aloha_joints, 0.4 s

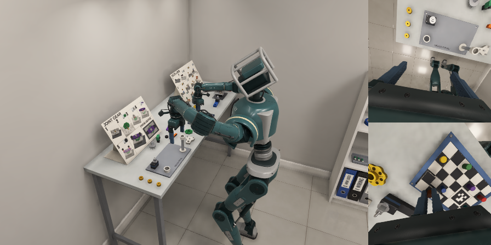R joints 73 52 -77 70 -100 86 144, 540 -385 45, 0 0 -100, -81 59 0, 12. L joints -24 127 37 116 123 -81 43, 376 277 265, 0 0 -100, 0 -100 0, 110. Torso joints 409. Base. Camera -210 1343 1096, 39 -76 -52, -90 -44 -3
[-0.427, 2.225, 0.643, 2.022, 2.151, -1.419, 0.751, 1.00, 1.275, 0.899, -1.347, 1.229, -1.737, 1.503, 2.515, 0.11, 0.409, 0.000, 0.000, 0.000]

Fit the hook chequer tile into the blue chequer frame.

[-0.428, 2.225, 0.642, 2.022, 2.150, -1.419, 0.751, 1.00, 1.266, 0.905, -1.349, 1.237, -1.746, 1.488, 2.528, 0.00, 0.409, 0.000, 0.000, 0.000]
